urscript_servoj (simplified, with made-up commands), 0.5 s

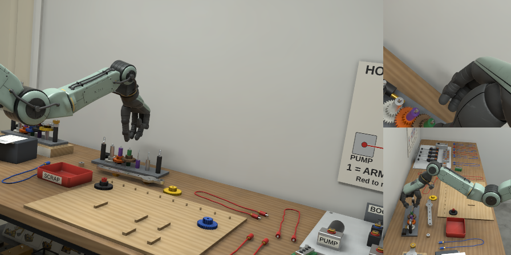R joints 11 47 67 11 -79 -17, 840 -88 125, 0 0 -100, 99 12 0, 30, tips 19 31 149, 31 81 150, 8 81 149, -13 48 80. Torso joints 641. Base. Camera -389 -1023 439, 86 48 -17, 50 -86 12
servoj([0.1888, 0.8261, 1.1688, 0.1896, -1.3728, -0.2912])
rq_move(188)
set_thumb([0.019, 0.031, 0.149])
set_index([0.031, 0.081, 0.150])
set_middle([0.008, 0.081, 0.149])
set_ring([-0.013, 0.048, 0.080])
set_torso([0.641])
set_base([0.000, 0.000, 0.0000])

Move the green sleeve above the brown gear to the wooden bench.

servoj([0.1895, 0.7882, 1.1140, 0.1947, -1.2800, -0.3099])
set_ring([-0.013, 0.048, 0.079])
set_base([0.000, 0.000, 0.0004])
